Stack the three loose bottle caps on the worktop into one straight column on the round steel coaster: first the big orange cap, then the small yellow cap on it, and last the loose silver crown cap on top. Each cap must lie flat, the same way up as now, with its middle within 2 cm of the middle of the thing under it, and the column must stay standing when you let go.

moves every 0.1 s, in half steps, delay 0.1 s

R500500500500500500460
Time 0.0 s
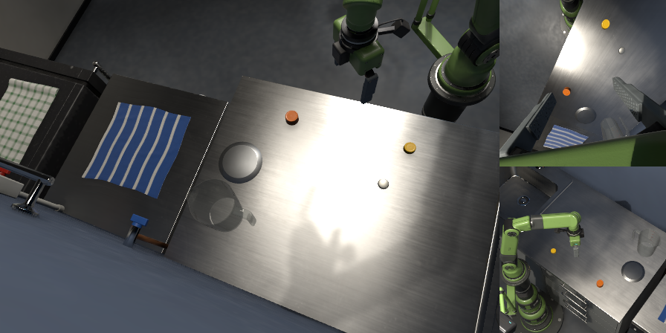C567 R525679370500600500542500409104

R491508504500500500460
R476522510500500500460
R454542518498500504460
R432560525496502507465
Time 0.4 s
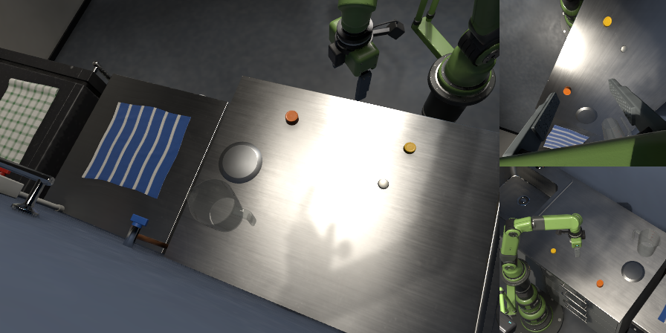C567 R521683372499600500542500409075

R419572529495504513500
R416576530492506519500
R416580530492506523500
R417582528492506523500
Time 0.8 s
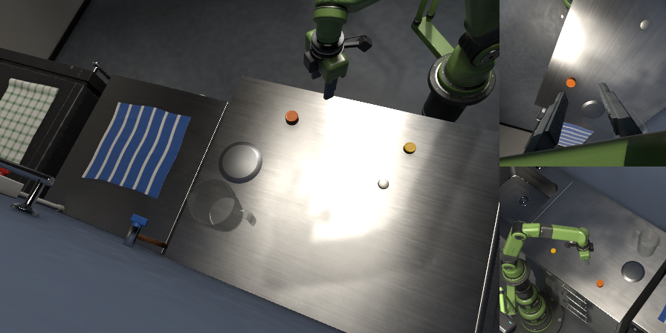C567 R507696377491599496539500408054

R423586525492506523500
R426590524489506524500
R437596521489504524500
R449596516492504523500
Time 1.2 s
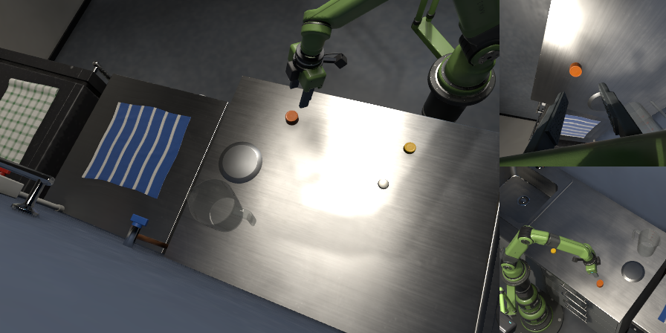C567 R492714382476597491535500406054

R465592511493506521500
R479578505492506519500
R490560502495504513500
R497540501
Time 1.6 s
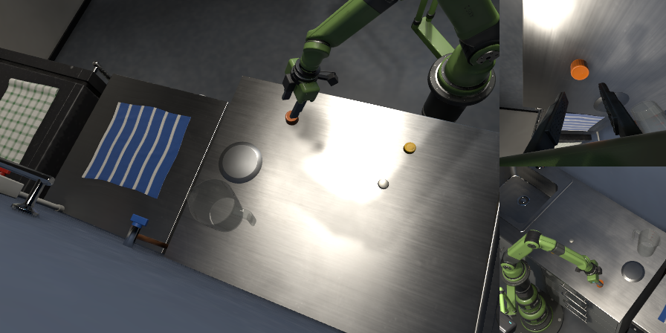C567 R485732384462592487532500405054

R500524500
R500514500
hold
hold
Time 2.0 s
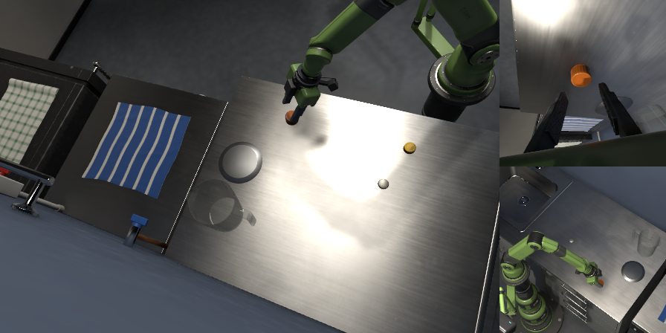C567 R485736384461591487532500405054

hold
R501520498
R499538497
R501548498
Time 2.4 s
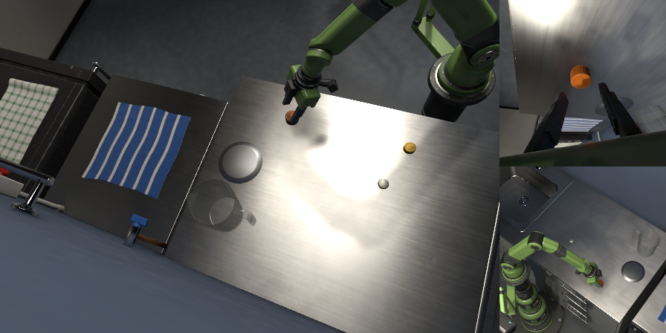C567 R485739384462591487532500405054

R500542500
R500532500
R500522500
R500510500
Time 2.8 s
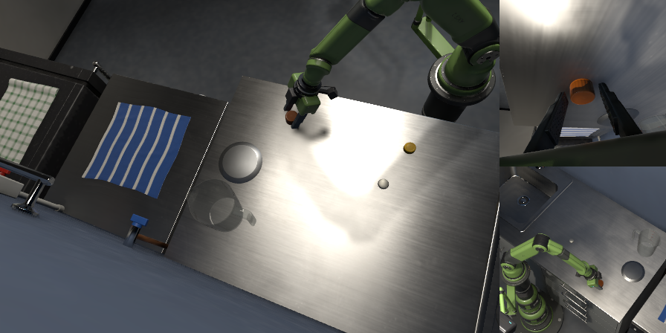C567 R485746384461591487532500405054

hold
R500500500
R500500500500500500460
R500500500500500500460
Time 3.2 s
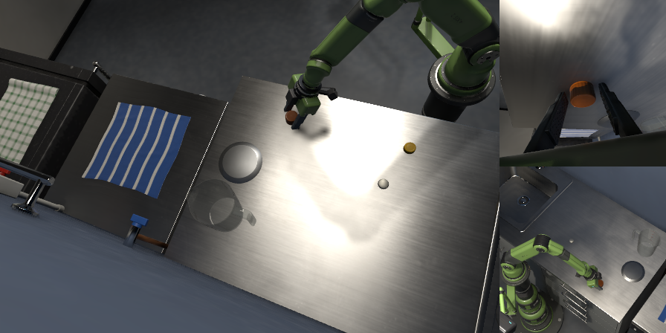C567 R485746384461591487532500405054

R500500500500500500460
R500500500500500500460
R500500500500500500490
R500500500500500500490
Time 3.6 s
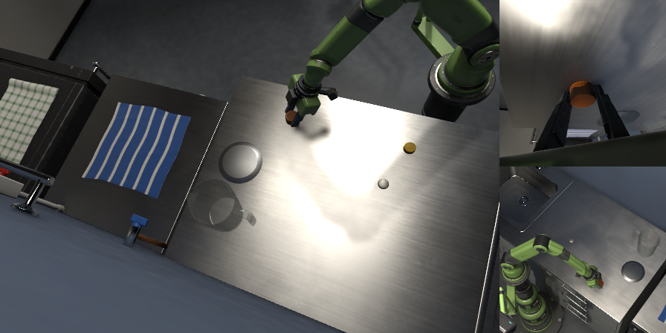C567 R485747384461591487532500405039

R500500500500500500490
hold
hold
hold
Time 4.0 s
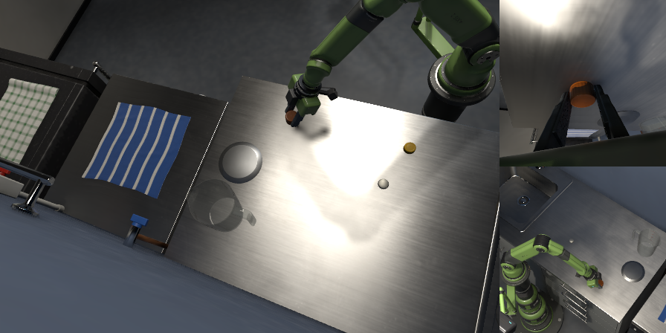C567 R485747384461591487532500405039

hold
R496480498
R489460492
R466448470
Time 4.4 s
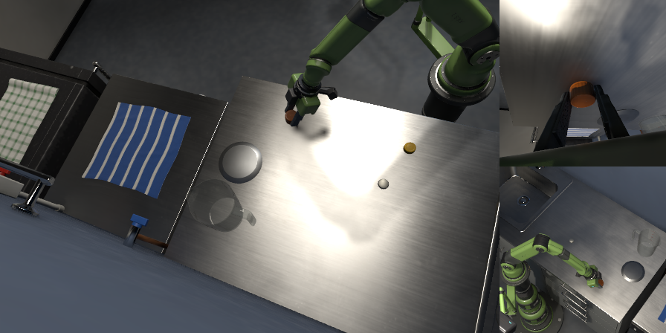C567 R485744384461591487532500405039

R441454450
R422466433
R413480429
R411494425
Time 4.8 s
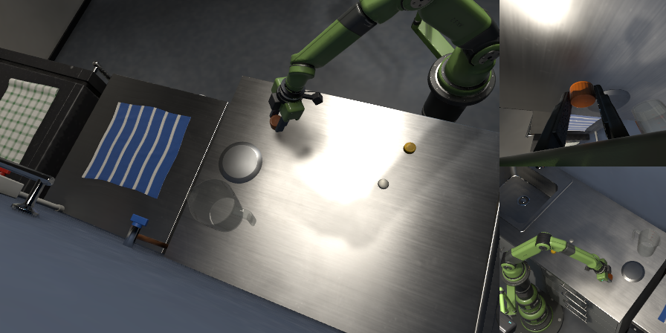C567 R470736372462592488532500405039

R411500425
R414502427
R417504431
R427510438
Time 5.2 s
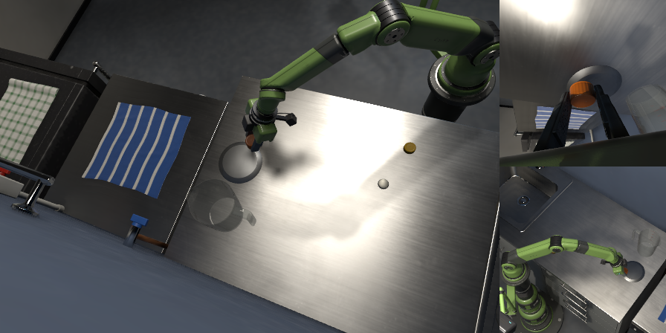C567 R455736359462592488532500405039

R441516453
R465520472
R485520490
R496514498
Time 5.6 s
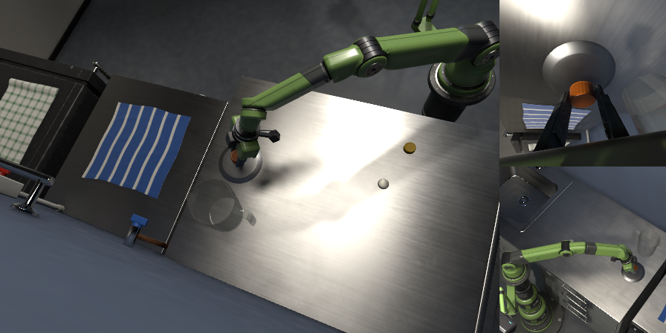C567 R445739351462592487532500405039

hold
hold
hold
hold
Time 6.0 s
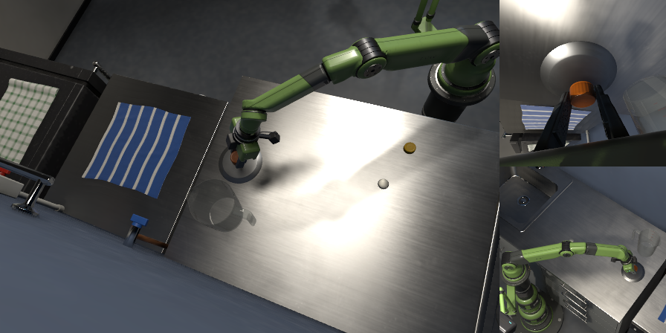C567 R445741351461591487532500405039

R502508501
R502518501
R502522501
R502516501
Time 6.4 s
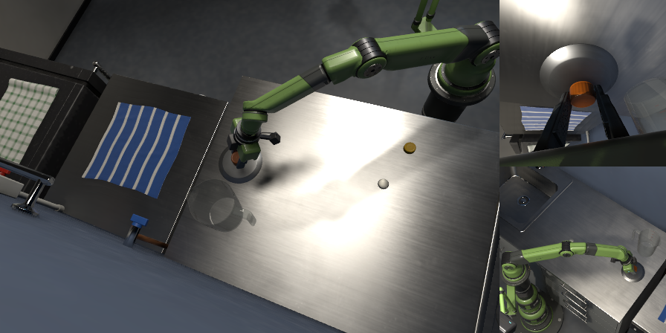C567 R445743351461591487532500405039

R502508501
hold
hold
hold
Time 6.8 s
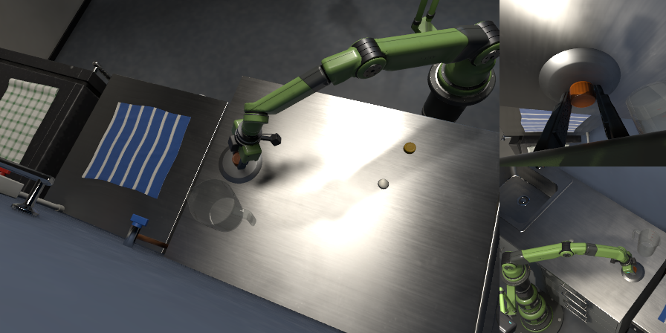C567 R446744351461591487532500405039

R500500500500500500514
R500500500500500500510
hold
hold
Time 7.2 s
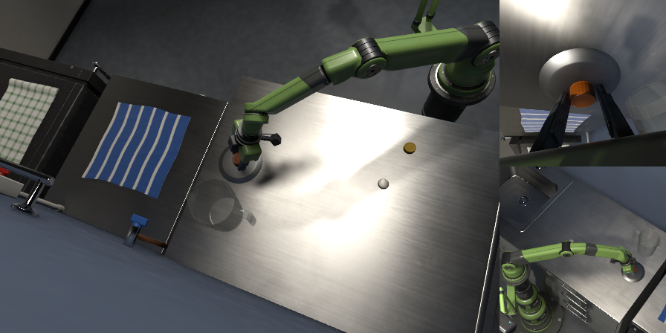C567 R446744351461591487532500405053

hold
hold
hold
hold
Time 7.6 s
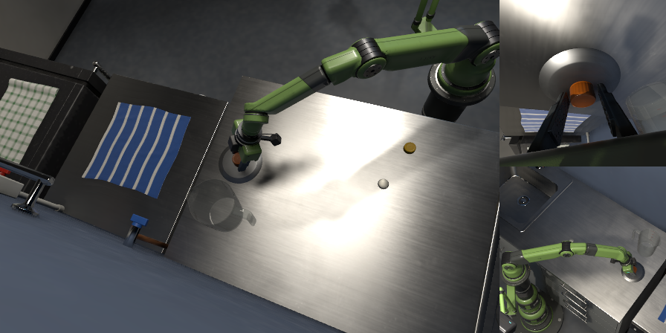C567 R446744351461591487532500405049

R500480500
R504458500
R531448501500502500500
R566458504500506500500
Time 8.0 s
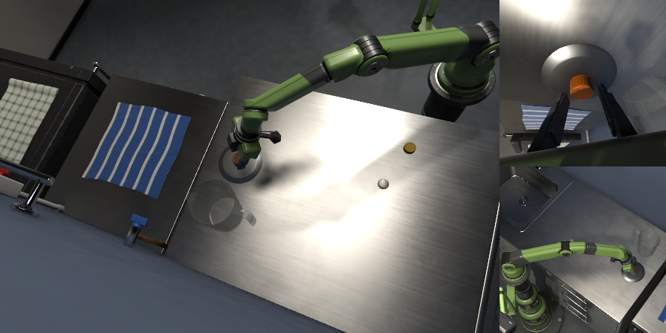C567 R446739352461591487532500405049

R596470504500512500500
R609482504500516500500
R616494503501516498500
R617500506501516498500
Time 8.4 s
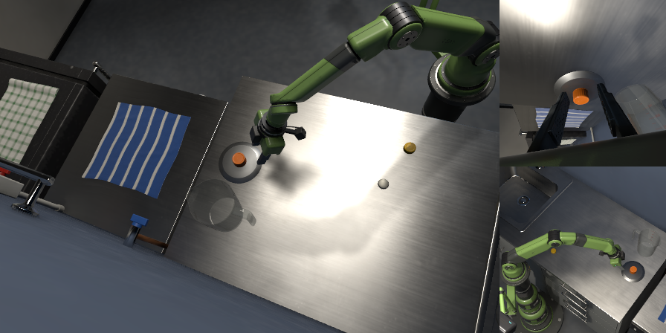C567 R465734352460591490524500403049

R617502506501518498500
R617502506501518498500
R618502504501518498500
R617502506501516498500
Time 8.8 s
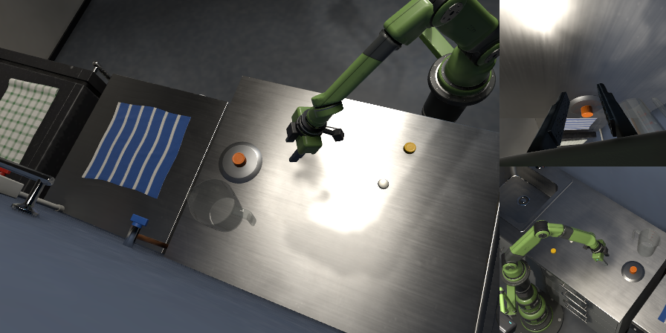C567 R491734353459591496511500401049

R615502505499516497500
R615502505499518497500
R617502506500518500500
R617502506500518500500
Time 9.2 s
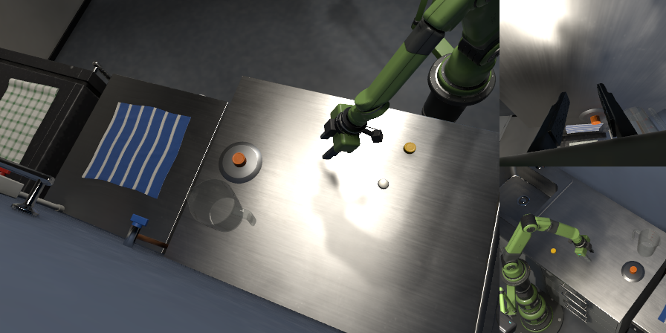C567 R514734354459591500500500400049

R617502506501518498500
R615502505501518498500
R617502506501518498500
R618502504501518498500
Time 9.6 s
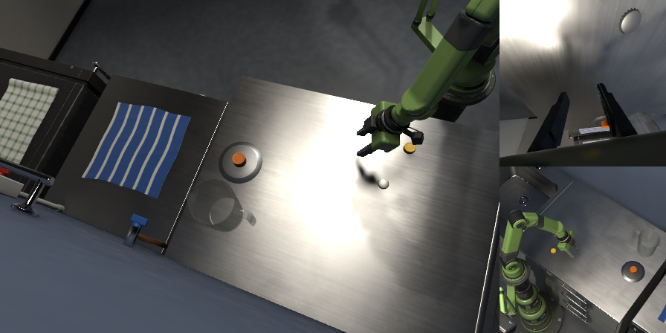C567 R537734355459591505488500401049

R615504505501518498500
R611508505501518498500
R596516504499516497500
R578522503499514497500
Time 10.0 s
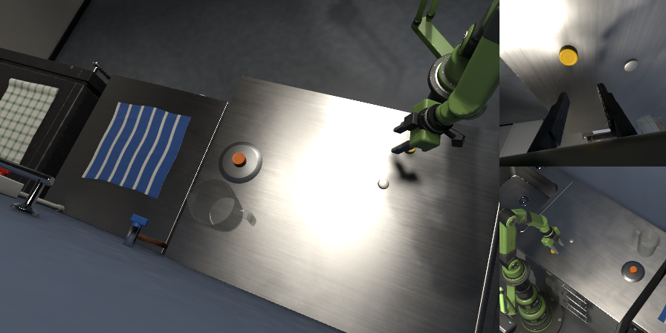C567 R557734355460591509478500402049

R548526503
R521526500
R505522498
R501512498
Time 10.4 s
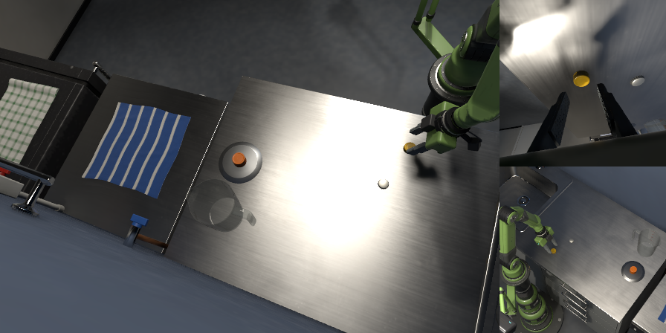C567 R565740356461591511473500404049

R500506500
hold
hold
hold
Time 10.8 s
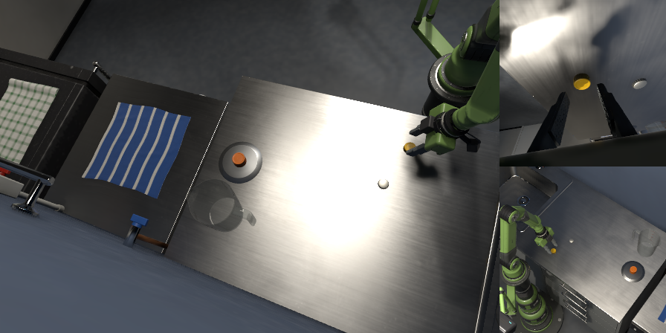C567 R565740356461591511474500404049

R496510498
R494520499
R496526500
R499526502
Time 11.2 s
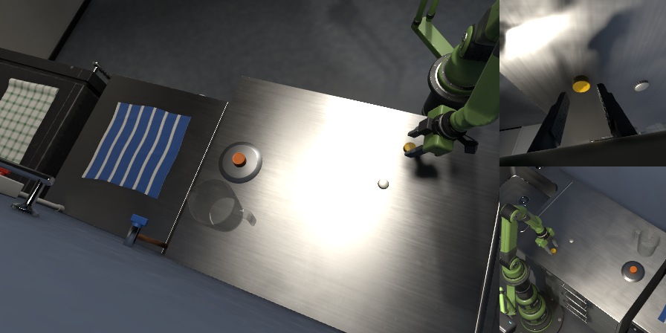C567 R564743355461591511474500404049

R500520500
R500514500
hold
hold
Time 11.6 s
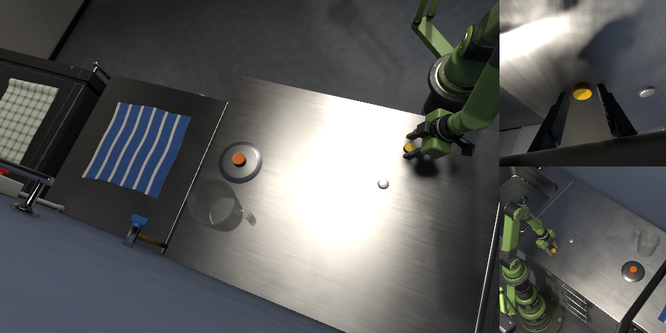C567 R564747356461591511473500404049

hold
R500500500500500500460
R500500500500500500460
R500500500500500500460
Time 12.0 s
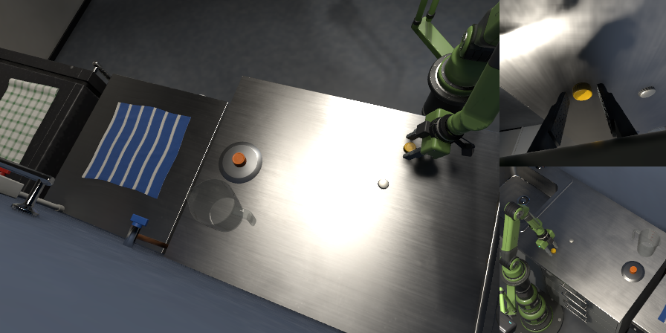C567 R564747356461592511473500404048

hold
R500500500500500500462
hold
hold
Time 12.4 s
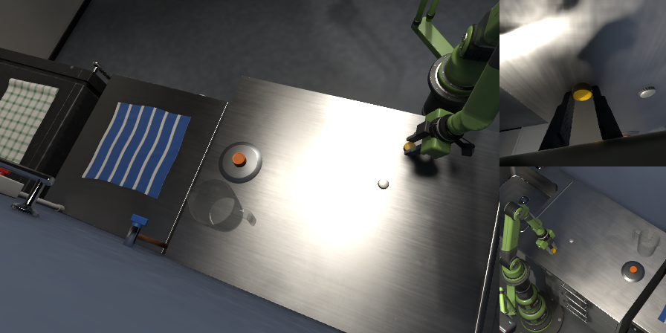C567 R564747356461592511473500404031

hold
hold
hold
R498478499
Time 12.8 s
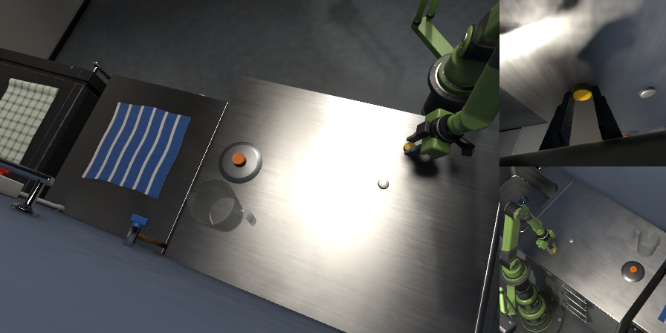C567 R564747356461592511473500404030

R493454501
R470432497500498500500
R442426498500496500500
R413438497500492500500
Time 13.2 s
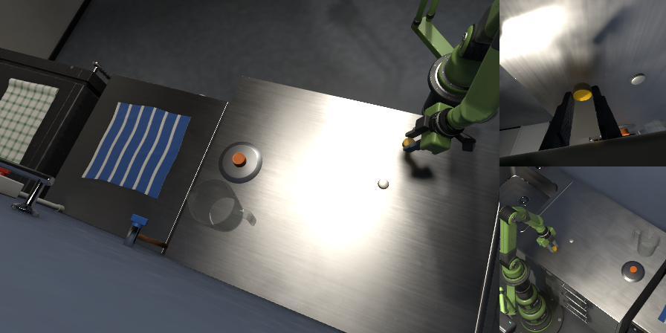C567 R561737355461592510474500403030

R395458496501490503500
R385480495501488503500
R382492496501488503500
R379498497502488501500
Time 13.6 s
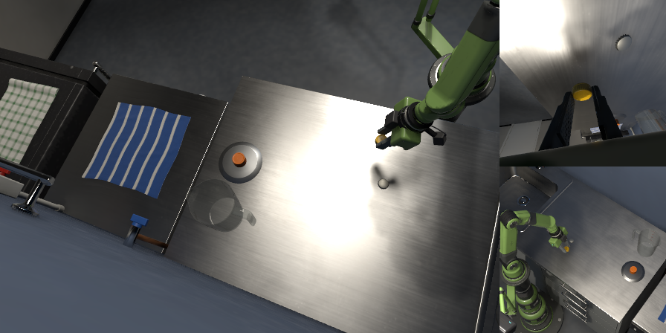C567 R540730355461592507480500402030

R380500495502488501500
R381500493501488503500
R380500495499488502500
R382502496499488502500
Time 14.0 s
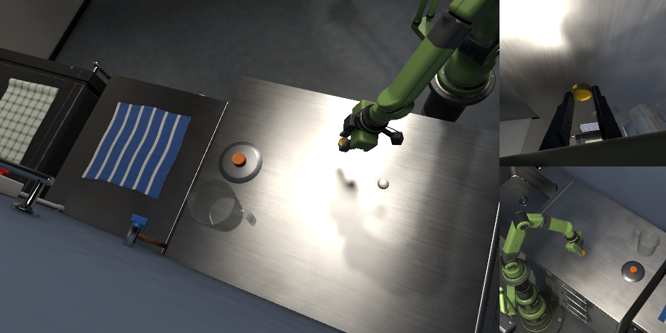C567 R517729354460592505488500401030

R380502495499486502500
R381502493501486503500
R381502493502488501500
R383502494502488501500
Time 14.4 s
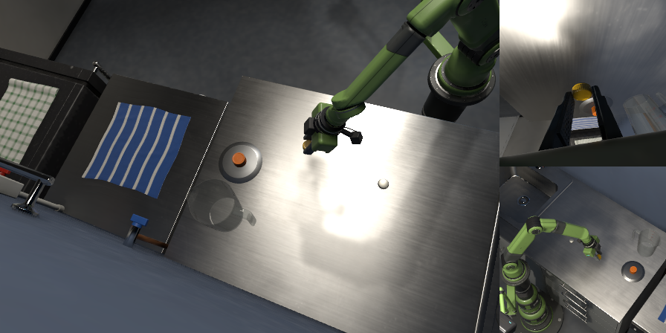C567 R493729353460591501497500400030

R381502493500488500500
R380502495499488502500
R382502496499488502500
R386504496499488502500
